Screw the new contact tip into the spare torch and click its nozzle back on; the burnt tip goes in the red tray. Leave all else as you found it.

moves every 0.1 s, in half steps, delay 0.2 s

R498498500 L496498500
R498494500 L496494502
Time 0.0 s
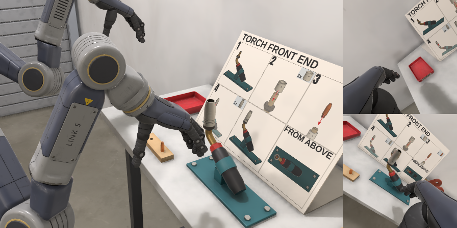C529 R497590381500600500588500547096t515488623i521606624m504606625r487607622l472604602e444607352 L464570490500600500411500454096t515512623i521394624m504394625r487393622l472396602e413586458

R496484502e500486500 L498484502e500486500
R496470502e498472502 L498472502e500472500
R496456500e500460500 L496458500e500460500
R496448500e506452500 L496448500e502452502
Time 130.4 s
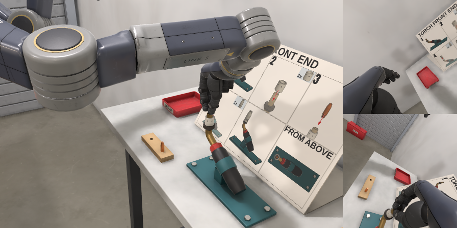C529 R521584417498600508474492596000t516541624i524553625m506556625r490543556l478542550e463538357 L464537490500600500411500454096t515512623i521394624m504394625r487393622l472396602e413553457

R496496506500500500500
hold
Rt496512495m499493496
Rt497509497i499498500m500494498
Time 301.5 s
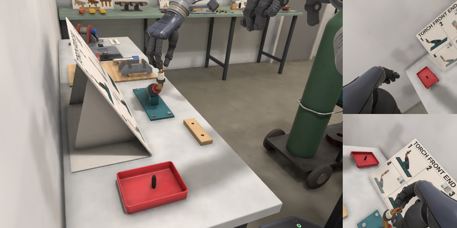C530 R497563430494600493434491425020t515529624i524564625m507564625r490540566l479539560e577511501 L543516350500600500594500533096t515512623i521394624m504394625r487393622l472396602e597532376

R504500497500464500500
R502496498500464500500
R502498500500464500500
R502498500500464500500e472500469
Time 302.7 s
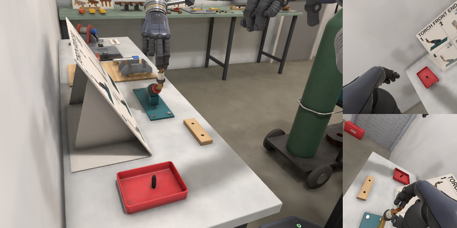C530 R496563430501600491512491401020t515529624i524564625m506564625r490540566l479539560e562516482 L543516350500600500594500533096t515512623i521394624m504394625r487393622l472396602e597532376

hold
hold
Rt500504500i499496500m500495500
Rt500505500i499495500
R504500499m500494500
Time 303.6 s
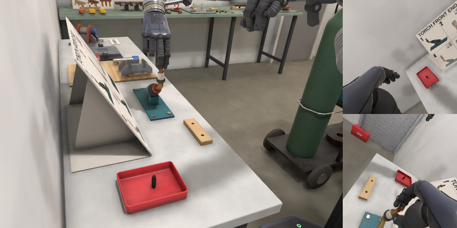C530 R496563430502600491517491402009t515534624i523559625m507558626r490540566l479539560e561516480 L543516350500600500594500533096t515512623i521394624m504394625r487393622l472396602e597532376

Rt500500499i500496500m500498499
Rt500504498i500499499m499495498r500500499l500500499
Rt500506498i499499499m499493498r500500497l500500497
Rl501500497
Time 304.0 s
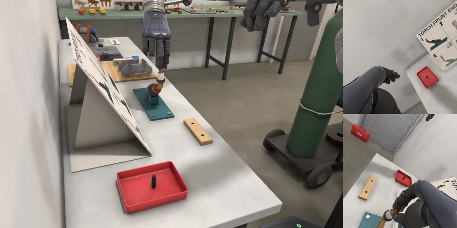C530 R496563430502600491517491402003t515537625i524554626m507556626r490540566l479539560e561516480 L543516350500600500594500533096t515512623i521394624m504394625r487393622l472396602e597532376

Rm500495498r500500497
Ri500498499r500500497l501501497
hold
Rr500500497
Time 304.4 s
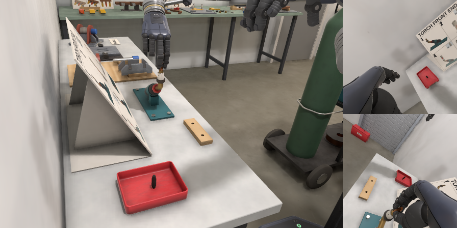C530 R496563430502600491517491402002t515538624i523554625m506555626r490540563l479539557e561516480 L543516350500600500594500533096t515512623i521394624m504394625r487393622l472396602e597532376

Rr500501498l500501498
hold
R504498499500506502500
R504498499500516502500e509496519
R504498499500526500500
R504498501500534500500
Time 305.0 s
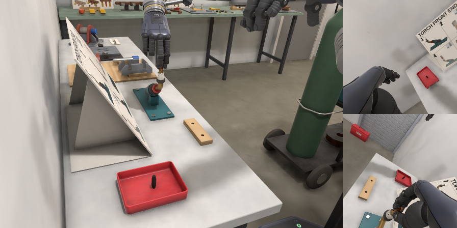C530 R496563430501600491515491402002t515538624i524553625m506555626r490541559l479541553e562516481 L543516350500600500594500533096t515512623i521394624m504394625r487393622l472396602e597532376

R504498501500536500500t500506498m500494497r499501499
R504500499500536500500t500507498i499498499r500501498l500501499
R504498499500536500500i499497499
R504496499500536500500r500501498l500501498e526494529
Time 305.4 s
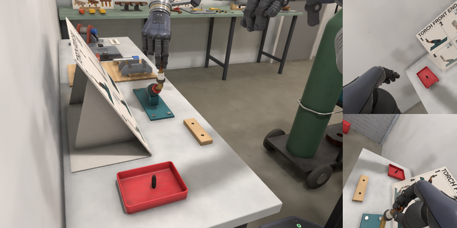C530 R496563430500600491495491400001t515538624i524554625m506555626r490541559l479541553e567517489 L543516350500600500594500533096t515512623i521394624m504394625r487393622l472396602e597532376

R504498499500536500500
R504498499500536502500m499493497r499501498
R504498499500538502500
R504498499500538500500e517476518
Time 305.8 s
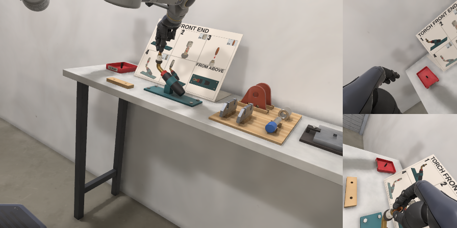C521 R496540520497600508475491596001t515538624i524554625m507555626r490542557l478542551e472493422 L413493558500600500442500419096t515512623i521394624m504394625r487393622l472396602e383509506

R496498498500536500500
R496498498500536500500t500506498i499498499
R496498498500536500500t500505498m499494497
R496496498500536500500t500504498r500500501l500499501e499456497
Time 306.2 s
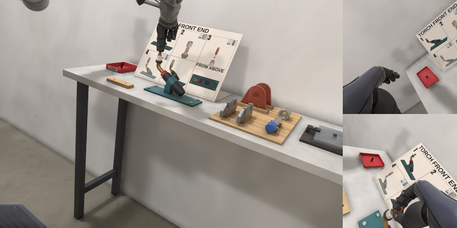C521 R496540520500600509503491600001t515538624i524554625m507555626r490543556l478542551e471488416 L412493558500600500442500419096t515512623i521394624m504394625r487393622l472396602e383509506

R496496498500536500500t500505498
R496498498500536500500t500506498i500497499
R496496498500536500500m500494497
R495496497500538500500t500505499r500500499e498450521
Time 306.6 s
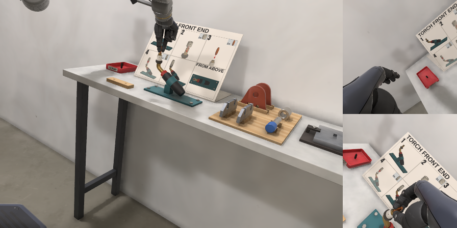C521 R496540520502600508529491595001t515538624i523554625m506555626r490543557l478541552e471479415 L413493558500600500442500419096t515512623i521394624m504394625r487393622l472396602e383509506

R494496499500538500500t500504499i499498499m500496498r501500500
R496496500500536500500r500500501e503492520
R496496500500536500500t500505499i499497499r500500501e507516517
R496496500500538500500t500504499l501500501
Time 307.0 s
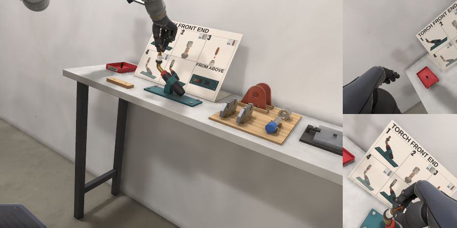C521 R496540519505600507554491583000t516539624i524554625m506554626r490543557l478541552e470469418 L413493558500600500442500419096t515512623i521394624m504394625r487393622l472396602e383509506

R496496500500538500500
R496496500501536498500
R496496500501536498500
R497496501500536500500
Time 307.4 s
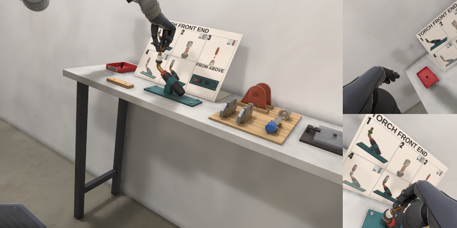C521 R496539520506600506575491565000t516539624i524555625m506554626r490543558l478541553e471471422 L413493558500600500442500419096t515512623i521394624m504394625r487393622l472396602e383509506

R498496499498536499500
R496496498498536499500e502494544
R496496498500536500500
R498496499500536500500
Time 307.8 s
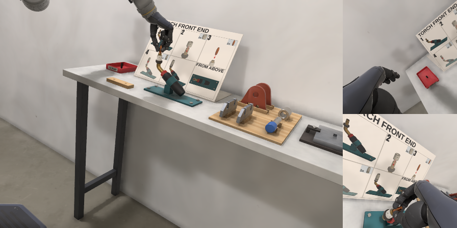C521 R496539520508600504590491542000t516539624i524554625m506554626r490543558l479541553e472472429 L413493558500600500442500419096t515512623i521394624m504394625r487393622l472396602e383509506

R498496499500536500500
R498496499500536500500
R498496499498536499500e496500547
R498496499498536499500
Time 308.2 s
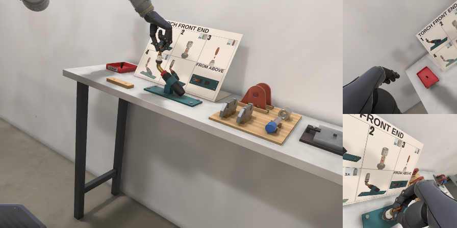C521 R496539520509600502598491516000t516538624i524554625m506553625r490543558l479541553e472472438 L412493558500600500442500419096t515512623i521394624m504394625r487393622l472396602e383509506

R498496499500536500500
R496496498500536500500
R498498499500536500500e489494546
R497498501500536500500
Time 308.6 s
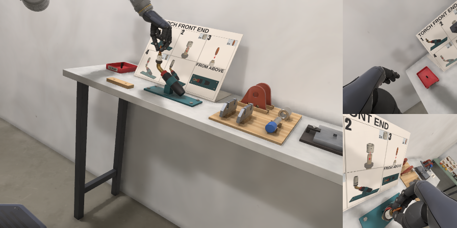C521 R496539520509600499599491492001t516538624i524554625m506553625r490543558l479541553e471473447 L412493558500600500442500419096t515512623i521394624m504394625r487393622l472396602e383509506

R497498501499536497500
R497498501498536499500
R497498501500536500500
R497498501500536500500
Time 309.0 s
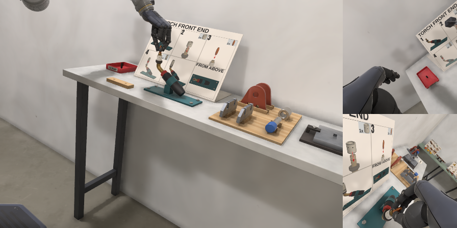C521 R496539520509600497592491462001t515537624i524554625m506552625r490543558l479541553e469473456 L412493558500600500442500419096t515512623i521394624m504394625r487393622l472396602e383509506

R496498498500528500500
R496498498500520500500e491502522
hold
hold
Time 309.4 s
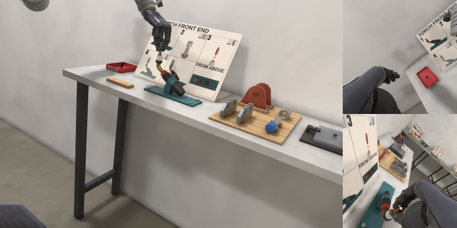C521 R496539520507600495580491441001t515537624i524554625m506552625r490543558l479541553e467477463 L413493558500600500442500419096t515512623i521394624m504394625r487393622l472396602e383509506

hold
Rt500503499i500499500m500499500
Rt500501500i500499500m500500501
Rt500498500i500501500m500502500
Rt500497500i500503500m500503500
Rt500496500i500504500m500504500
Rt500493500i500509500m500510500r500500502l500500502
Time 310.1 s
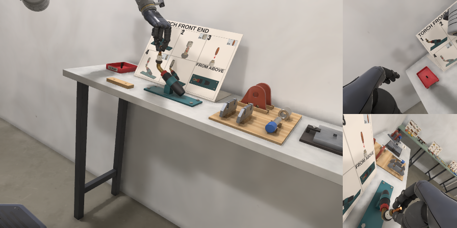C521 R496539520507600494577491436003t515536625i524554625m506553625r490543558l479541553e466476464 L412493558500600500442500419096t515512623i521394624m504394625r487393622l472396602e383509506

Rt500495500l500498503
Rr500497504l501498503
Rr500498504l501499503
Rm500501500r500500503l501499503
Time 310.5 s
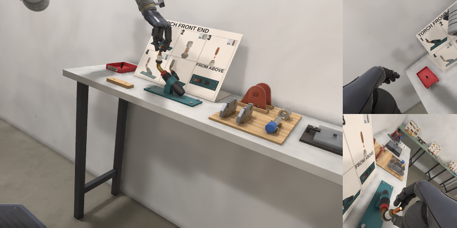C521 R496539520507600494577491436017t515530625i524562625m506562625r490543559l478540554e466476464 L413493558500600500442500419096t515512623i521394624m504394625r487393622l472396602e383509506

Rr500501503l500500502
Rr500500502l500500502
R497498501500498500500
R497498501500490500500r500499501l500500501
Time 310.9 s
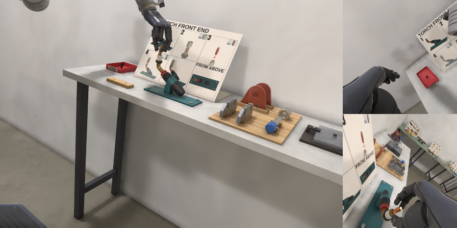C521 R496539520507600494577491436020t515529624i524564625m506564625r490541564l479539558e466476464 L413493558500600500442500419096t515512623i521394624m504394625r487393622l472396602e383509506

R496498498501480498500r500499501
R497498496501470498500
R497498496500464500500
R496496498500464500500
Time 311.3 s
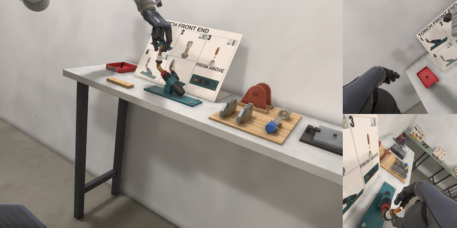C521 R496539520508600495583491445020t515529624i524564625m506564625r490540566l479539559e467475462 L412493558500600500442500419096t515512623i521394624m504394625r487393622l472396602e383509506

R496496500500464500500e508486468
R496496500500464500500
R496498498500464500500
R496498498500464500500
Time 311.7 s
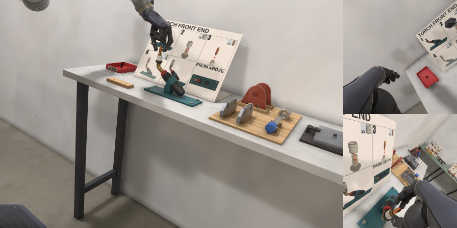C521 R496539520509600497595491470020t515529624i524564625m506564625r490540566l479539559e469473454 L413493558500600500442500419096t515512623i521394624m504394625r487393622l472396602e383509506

R496498498500464500500e505490464
R496496498500464500500
R495498497500464500500
R495498497501464498500
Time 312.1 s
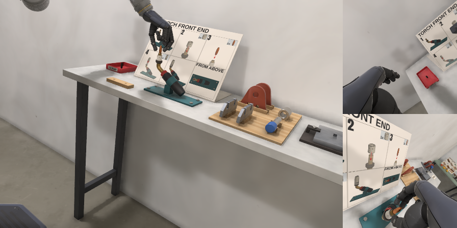C521 R496539520509600499600491498020t515529624i524564625m506564625r490540566l479539559e471471446 L413493558500600500442500419096t515512623i521394624m504394625r487393622l472396602e383509506

R496498498503464499500e501492460
R498498499502464501500
R497498496500464500500
R496498498500464500500e503524459
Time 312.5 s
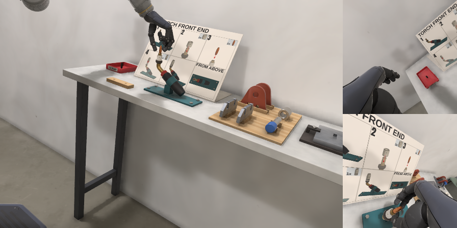C521 R496539520509600502597491522020t515529624i524564625m506564625r490540566l479539559e472469437 L413493558500600500442500419096t515512623i521394624m504394625r487393622l472396602e383509506

R498498499500466500500e503532459
R498498499500466500500
R498498499500464500500
R496498498500464500500
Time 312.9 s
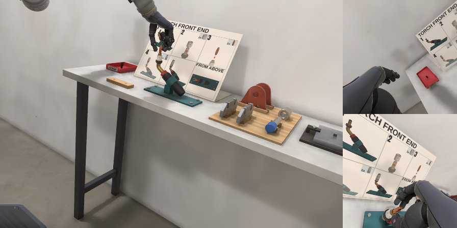C521 R496539520508600504588491547020t515529624i524564625m506564625r490540566l479539559e472472428 L412493558500600500442500419096t515512623i521394624m504394625r487393622l472396602e383509506

R497500496500464500500
R497500496500464500500e496502473
R497500496502464501500
R499498497500464500500
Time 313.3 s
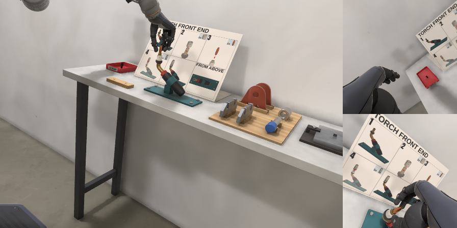C521 R496539520507600506571491569020t515529624i524564625m506564625r490540566l479539559e471474421 L412493558500600500442500419096t515512623i521394624m504394625r487393622l472396602e383509506

R501498498500464500500
R498498499500464500500
R498498499500464500500
R497498501500462500500e501530498
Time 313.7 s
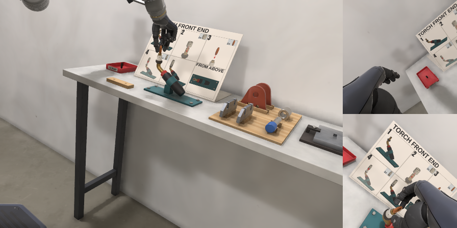C521 R496539519504600507550491586020t515529624i524564625m506564625r490540566l479539559e471476416 L412493558500600500442500419096t515512623i521394624m504394625r487393622l472396602e383509506

R498498499500462500500
R498496499501464498500
R498496499500464500500
R496498498500462500500
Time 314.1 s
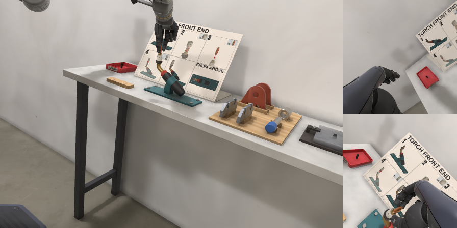C521 R496539520502600508521491597020t515529624i524564625m506564625r490540566l479539559e471482415 L413493558500600500442500419096t515512623i521394624m504394625r487393622l472396602e383509506

R496498500500462500500e504524522
R496500500498464499500
R498500499501464498500
R496500498501464498500
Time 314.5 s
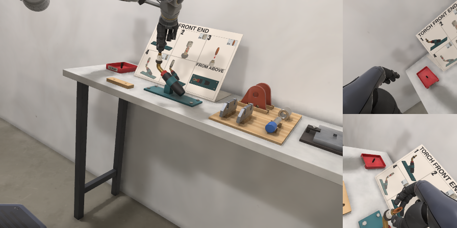C521 R496539519499600509493491599020t515529624i524564625m506564625r490540566l479539559e471490417 L413493558500600500442500419096t515512623i521394624m504394625r487393622l472396602e383509506

R499498497500464500500
R500496500498464499500
R497496501500464500500
R497498501500464500500e505494550
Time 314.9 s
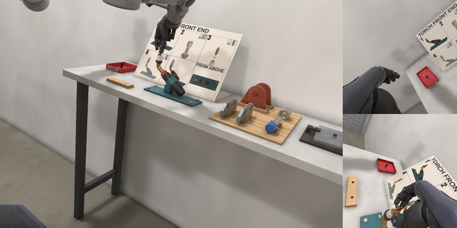C521 R496539519497600508467491594020t515529624i524564625m506564625r490540566l479539559e472494423 L413493558500600500442500419096t515512623i521394624m504394625r487393622l472396602e383509506

R497498501498464499500
R497498501498464499500
R497498501500468500500
R498498499500476500500
